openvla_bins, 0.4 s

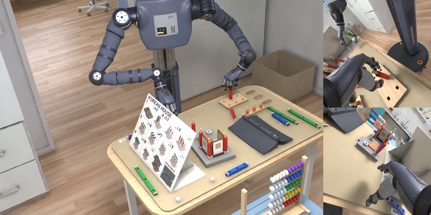R 48 26 2080, 9 83 55, 43 46 -77, 96, tips 15 -12 123, 21 106 124, 4 106 125, -13 107 122, -28 104 102. L 404 -115 2244, 9 83 55, 98 -18 11, 33, tips 15 -23 124, 24 -71 125, 6 -71 125, -10 -40 66, -21 -39 60. Base. Camera 1263, -9 -83 -55

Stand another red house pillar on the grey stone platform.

128 128 128 128 128 128 255 128 128 128 128 128 128 128 128 128 128 128 128 128 128 128 127 129 128 128 128 128 50 128 119 128 128 137 128 128 137 128 128 128 128 128 128 128 128 128 128
